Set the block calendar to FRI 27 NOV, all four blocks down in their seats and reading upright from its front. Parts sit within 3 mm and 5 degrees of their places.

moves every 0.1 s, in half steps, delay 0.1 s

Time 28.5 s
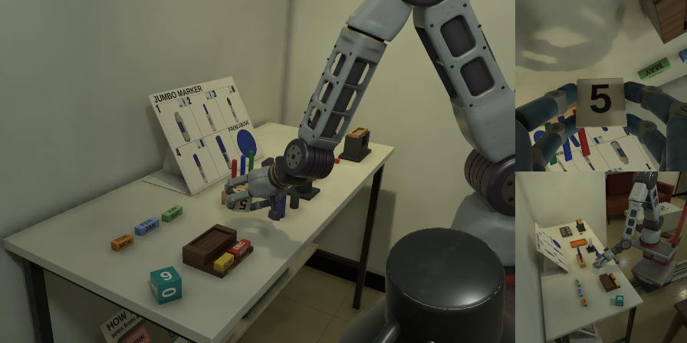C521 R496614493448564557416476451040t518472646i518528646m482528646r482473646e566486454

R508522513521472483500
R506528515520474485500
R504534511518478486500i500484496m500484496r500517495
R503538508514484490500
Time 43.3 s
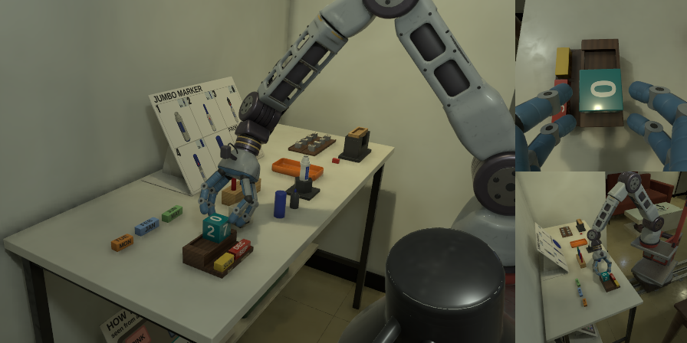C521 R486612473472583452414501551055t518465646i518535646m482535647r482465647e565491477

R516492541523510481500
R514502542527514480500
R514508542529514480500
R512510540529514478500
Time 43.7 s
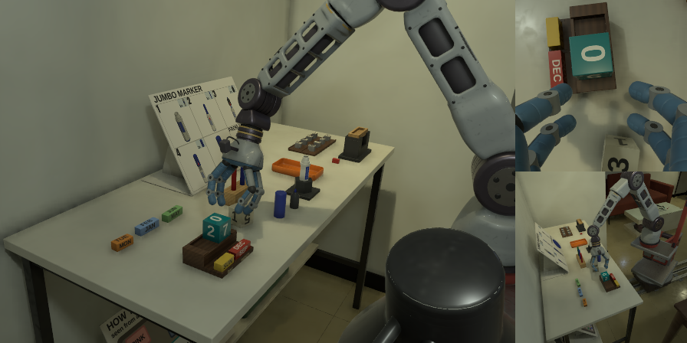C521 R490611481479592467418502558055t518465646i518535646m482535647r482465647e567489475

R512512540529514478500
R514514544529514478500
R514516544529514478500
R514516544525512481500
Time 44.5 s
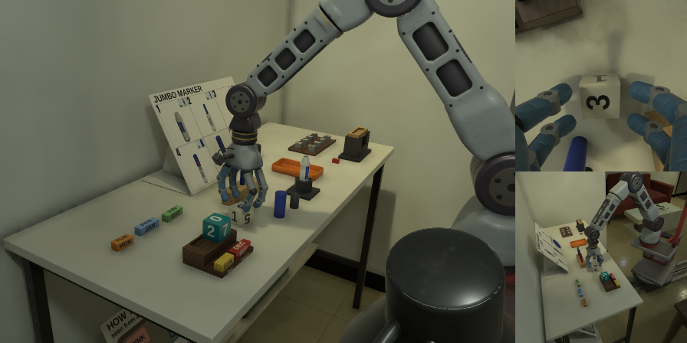C521 R495617499500600500429500570055t518465646i518535646m482535647r482465647e563492474

hold
hold
R500512498
R502530498500498500500
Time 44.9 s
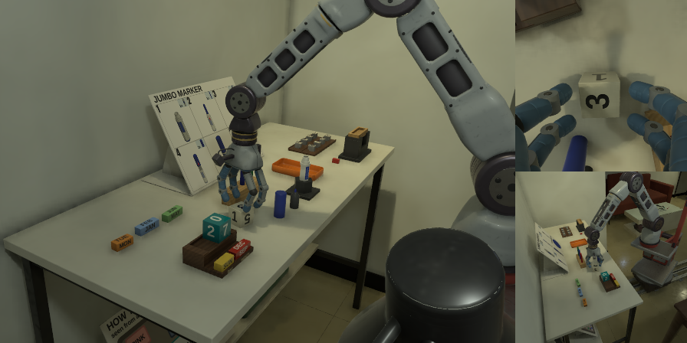C521 R495617499500600500429500570055t518465646i518535646m482535647r482465647e562492474

R502542498
R500540500
R500528500
R500512500
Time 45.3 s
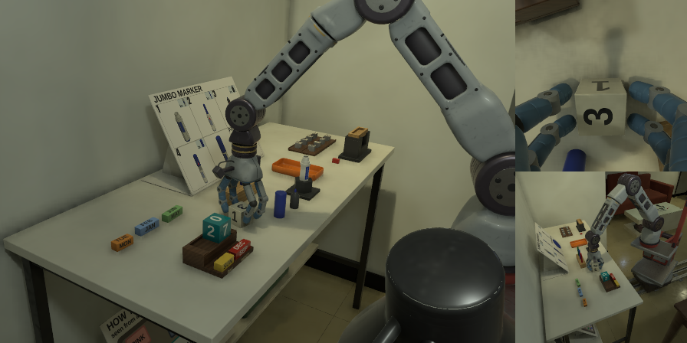C521 R496625498500600500428500569055t518465646i518535646m482535647r482465647e559495475

hold
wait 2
Rt500504500i500496500m500496500r500504500
Rt500505500i500495500m500495500r500505500
Rm500495500r500505500
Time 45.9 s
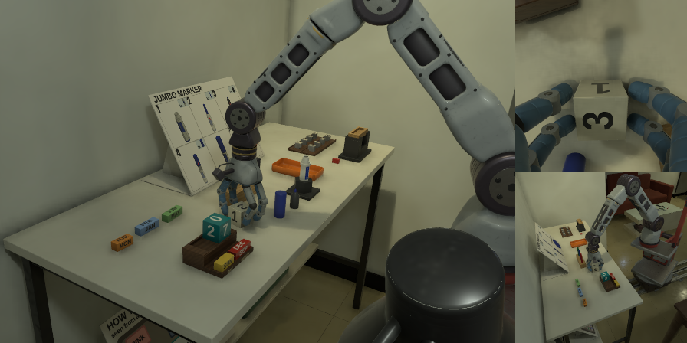C521 R496626498500600500428500569051t518466646i518534646m482534647r482466647e558496475

Rt500505500i500495500m500495500r500505500
Ri500495499m500495499r500505499
Rt500512497i500483495m500483495r500517495
Rt500518494i500474491m500473491r500527491
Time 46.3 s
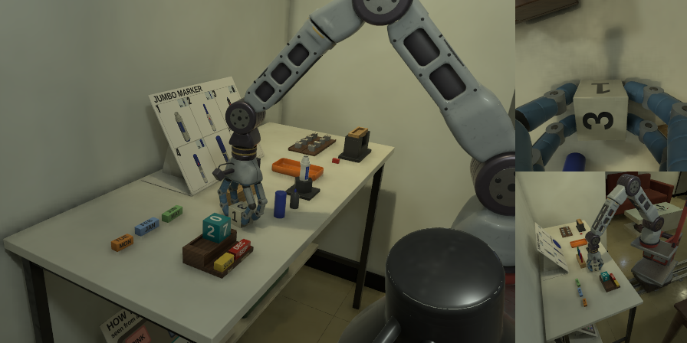C521 R496626498500600500428500569041t518471646i518529646m482528646r482471646e558496475

Rt500517495i500476493m500476493r500524493
R500484500500498502500t500514496i500479494m500479494r500521494
R500460498501496504500t500513497i500481495m500481495r500519495
R499434494503488507500t500511497i500483496m500483495r500518495
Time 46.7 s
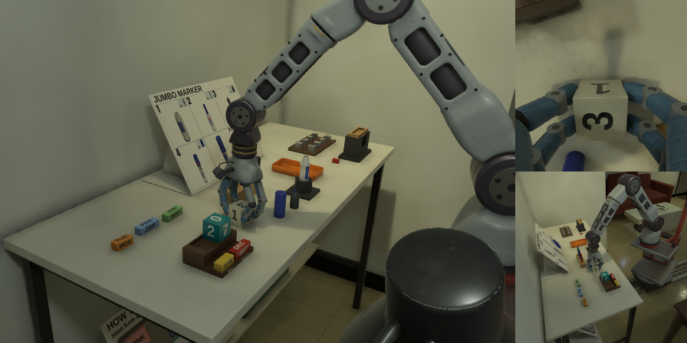C521 R496622498498600500427499568039t518472646i518528646m482528646r482472646e561494474

R497422490505478509500i500485496m500484496r500516496
R496424485504468511500t500510497i500486496m500485496r500515496
R494438483505462509500t500509498i500486497m500486497r500514497
R493452481505462507500i500487497m500487497
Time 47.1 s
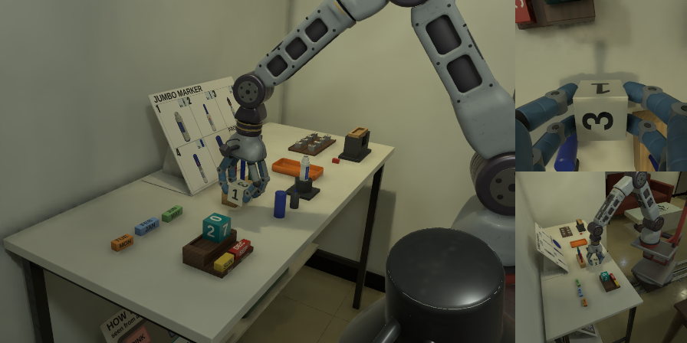C521 R494607495491600503415491551040t518472646i518528646m482528646r482472646e570486470

R492462483505462505500r500513497
R492466483506460503500t500508498i500488497
R492472483506460503500m500488497
R493474481506460503500r500512497
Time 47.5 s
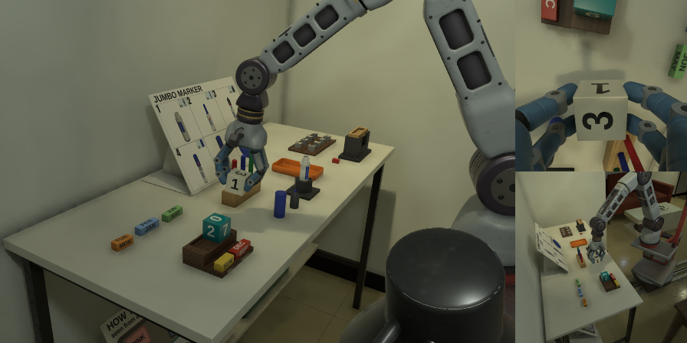C521 R493600492487599504404487524040t518472646i518528646m482528646r482472646e575483467

R493478481506462501500i500489497
R492480483506462501500
R492482483506460501500
R492482483506460501500
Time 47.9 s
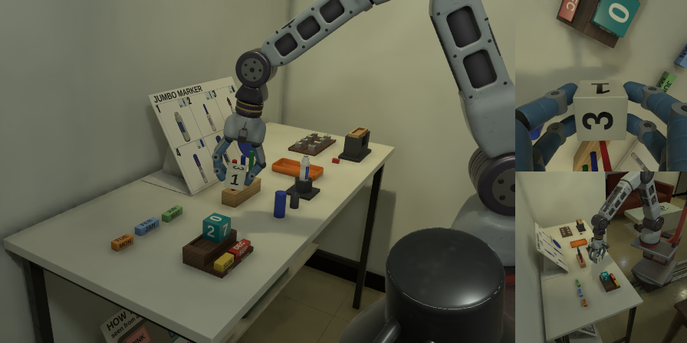C521 R491596488485599504401486495040t518472646i518528646m482528646r482472646e577481464

R493484481506462501500
R492486483506462501500
R492488483506460499500
R492490483506460499500
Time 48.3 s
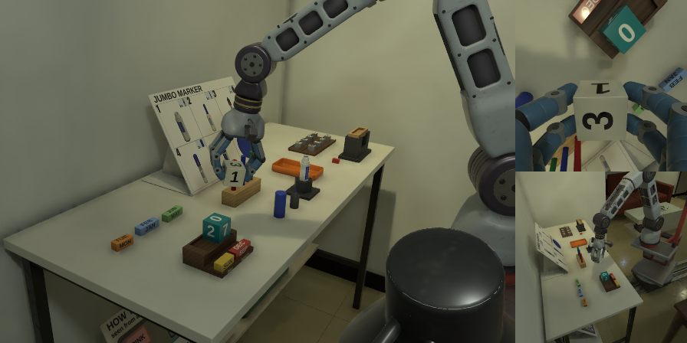C521 R489593484484599504407486467040t518472646i518528646m482528646r482472646e578480463

R493490481504460499500
R492490483504460501500
R492492483506462501500
R492494483506462499500
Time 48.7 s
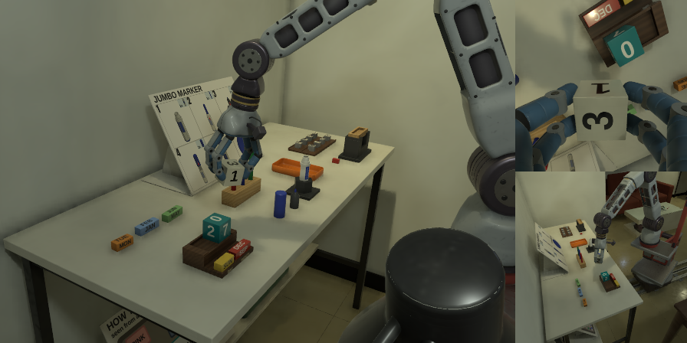C521 R488591480483599503420488441040t518472646i518528646m482528646r482472646e578480461

R493494481506460499500
R493494481506460499500
R492496483506460499500
R490498482506462499500
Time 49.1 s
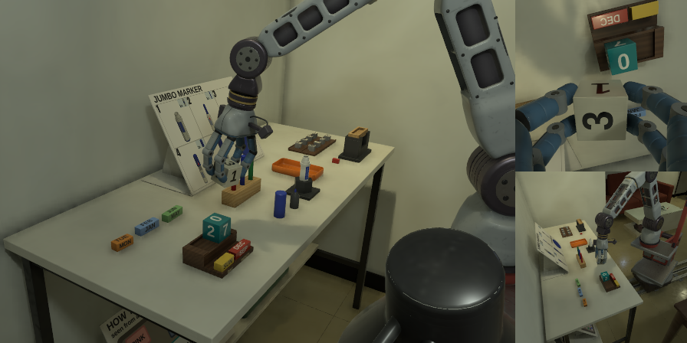C521 R486590477483599503438492422040t518472646i518528646m482528646r482472646e578480460

R491498480506462499500
R493498481506460499500
R492500483506460499500
R492500483504460499500
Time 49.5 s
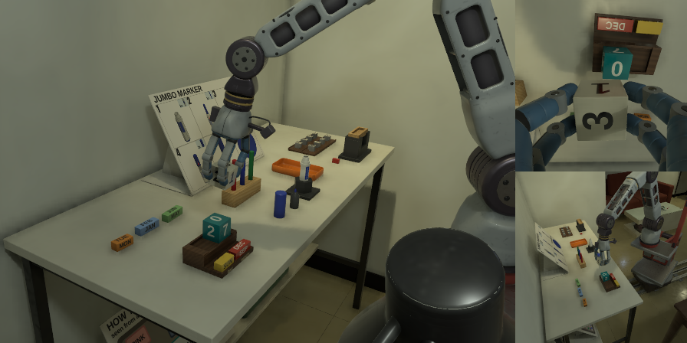C521 R484589473483599503467497406040t518472646i518528646m482528646r482472646e577481458

R492502483505462497500
R492504483507462497500
R491504480506460499500
R492504483504460499500
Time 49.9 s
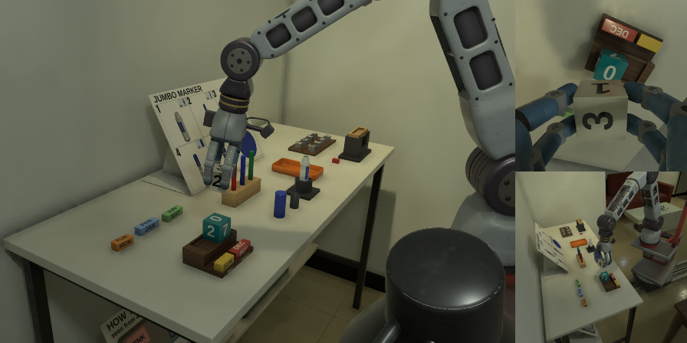C521 R483590469485599502491501400040t518472646i518528646m482528646r482472646e575481458

R492504483504460499500
R490508482507460497500
R493508481507462497500
R492512483505462497500
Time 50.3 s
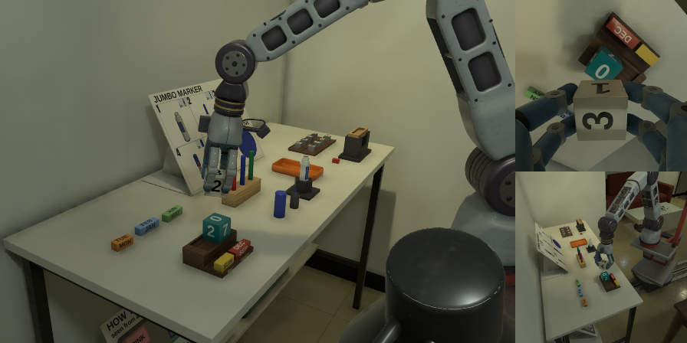C521 R481591465486599502521505402040t518472646i518528646m482528646r482472646e573482456

R492510483505460497500
R491514480505460497500
R493514481505462497500
R492520483503462496500
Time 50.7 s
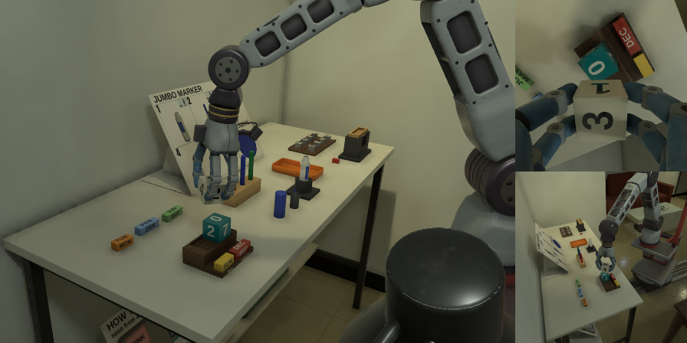C521 R479594461488599501551507414040t518472646i518528646m482528646r482472646e569485455

R490522482503460496500
R490526482503460496500
R490530482503462494500
R492540483503462492500
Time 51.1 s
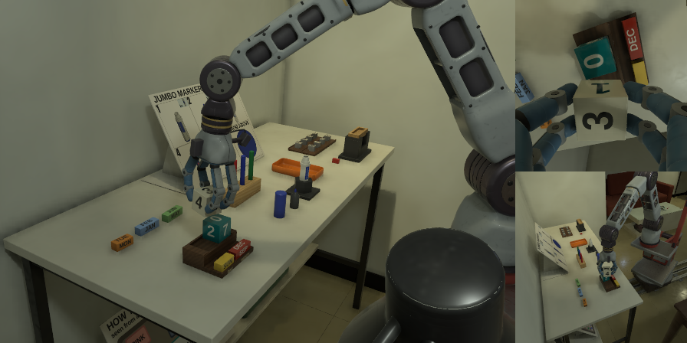C521 R478600457492600500574506433040t518472646i518528646m482528646r482472646e564488454

R492552483503462490500
R494558487501472490500
R495560491499484492500
R499544496499492496500
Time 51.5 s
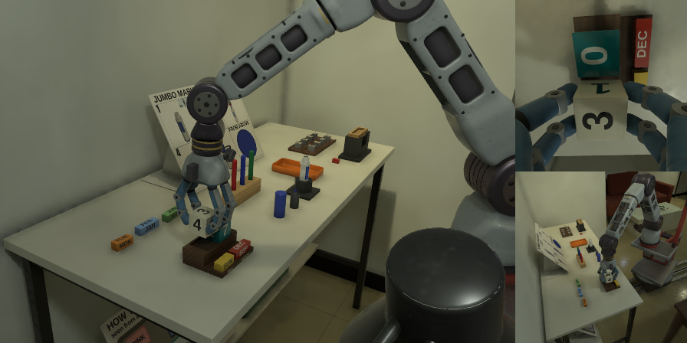C521 R477612454499600500586501449040t518472646i518528646m482528646r482472646e555495453

R498520498
R500502500500500500500
hold
hold
hold
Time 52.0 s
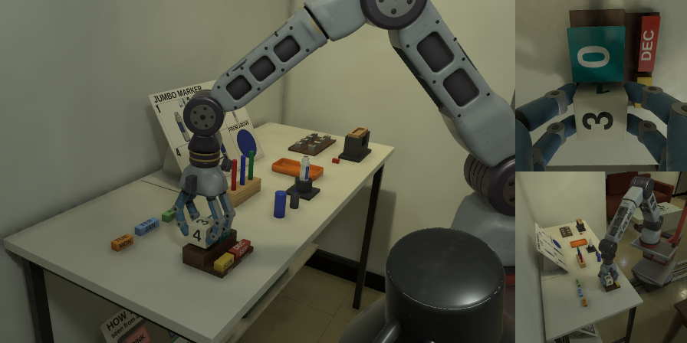C521 R477614454499600500587500450040t518472646i518528646m482528646r482472646e554496453

R503506507502500498500
R504510513
R503512510
R501510504
R500510502
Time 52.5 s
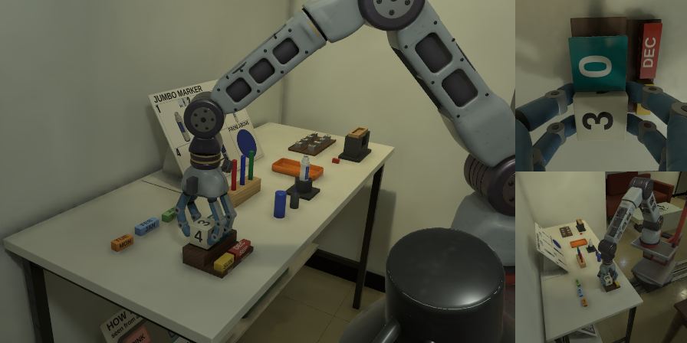C521 R477616456500600501587500450040t518472646i518528646m482528646r482472646e553497453

R500506502
R498506502
R500506500
R500506500
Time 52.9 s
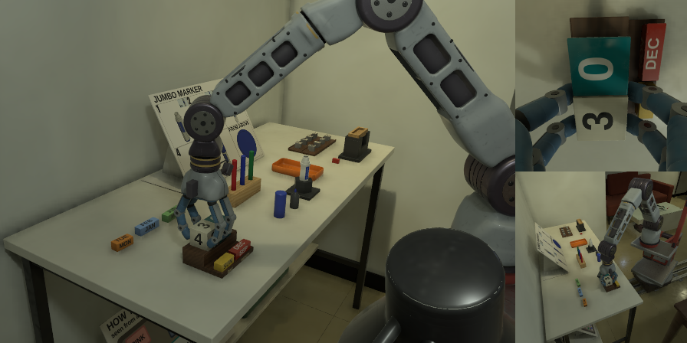C521 R477618456500600501587500450040t518472646i518528646m482528646r482472646e552498453

R500504500
R500504500
hold
hold
R500500500
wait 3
Rt500505499i500493499m500493499r500508499
Rt500501500i500499500m500499500r500501500
Rt500499500i500501500m500501500r500499500
hold
Rt500499500i500501500m500501500r500499500
Rt500499500r500499500
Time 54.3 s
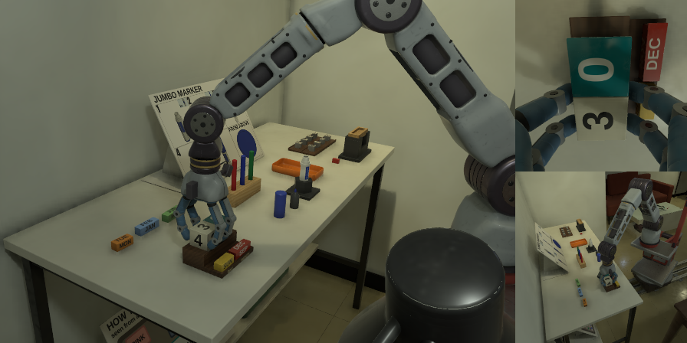C521 R477618456500600501587500450044t518470646i518530646m482530646r482470647e552498453

Rt500496500i500504500m500504500r500496500
Rt500492500i500508500m500507500r500492500
Rt500490500i500511500m500510500r500490500
Rt500492500m500509500r500491500
hold
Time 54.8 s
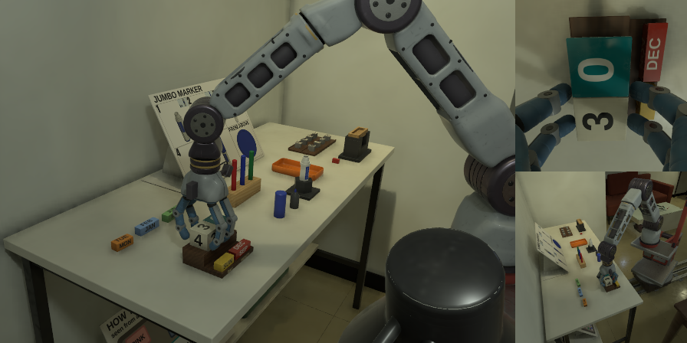C521 R477618456500600501587500450058t518463647i518537646m482536646r482463647e552498453

Rt500498500
R500494500
R500478500
R502458498
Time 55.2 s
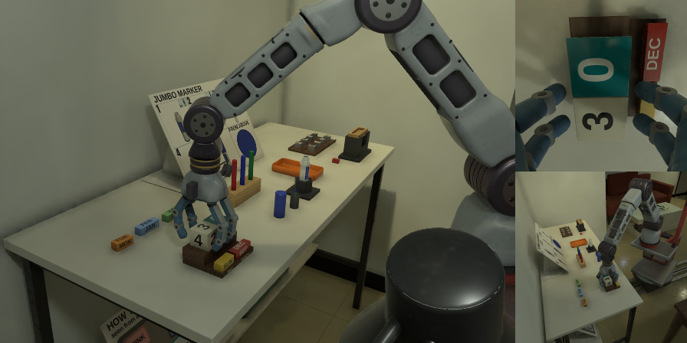C521 R477617456500600501587500450067t518458647i518542646m482542646r482458647e553497453

R505442497502500502500
R516440486505500509500
R537454471511500520500
R557480458514500526500
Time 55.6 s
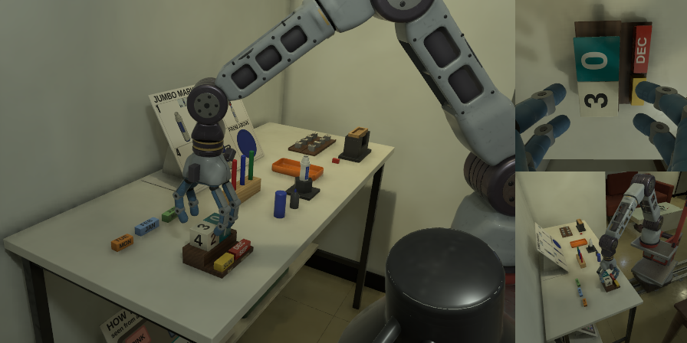C521 R479606454495600503587506450067t518458647i518542646m482542646r482458647e563489451

R563516455518500531500
R559544458516500529500
R548564465513500524500
R534566475508500517500
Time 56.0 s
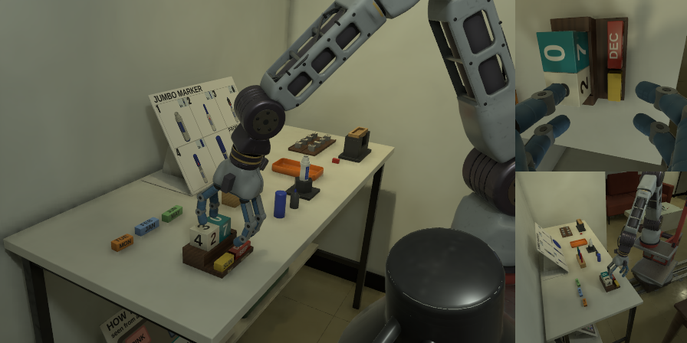C521 R490609446477596514584527452067t518458647i518542646m482542646r482458647e572483445

R519562483505500509500
R509544493501500504500
R502524498
hold
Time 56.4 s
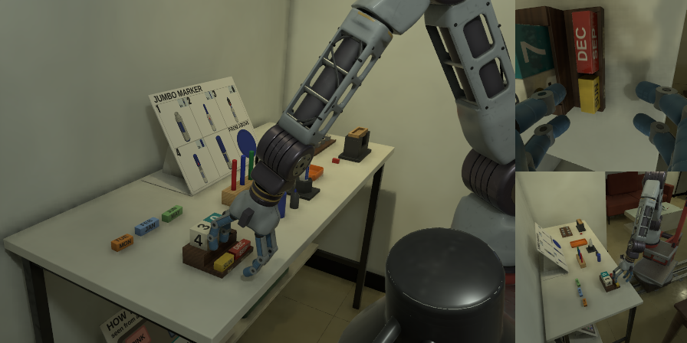C521 R495622443469593517581536454067t518458647i518542646m482542646r482458647e568486441

hold
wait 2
Rt500499500i500494500m500494500r500499500
Ri500489501m500488501
Ri500483498m500482498
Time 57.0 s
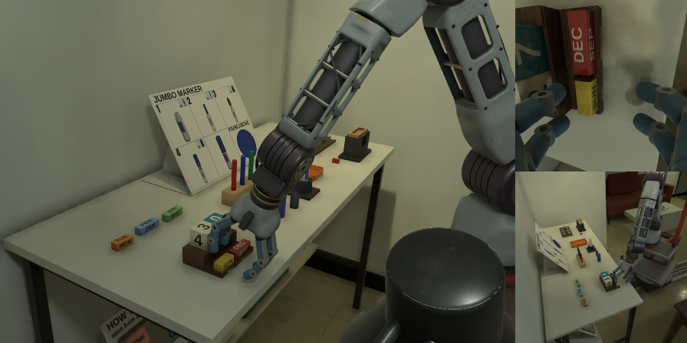C521 R494622443469593517581536454067t518458647i518541646m482541646r482458647e568486441

Ri500482497m500482497
Ri500483496m500483496
Ri500485496m500485496
Ri500487497m500486496
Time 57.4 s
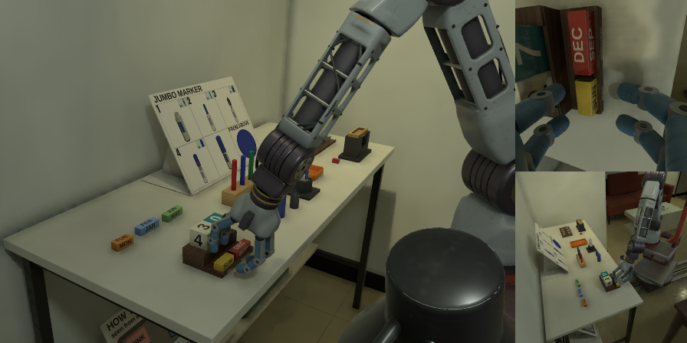C521 R494622443469593517581536454047t518457647i518521644m482521644r482457646e568486441

Ri500487497m500487496
Ri500488497m500488496
Ri500488496m500488496
Ri500489496m500490496
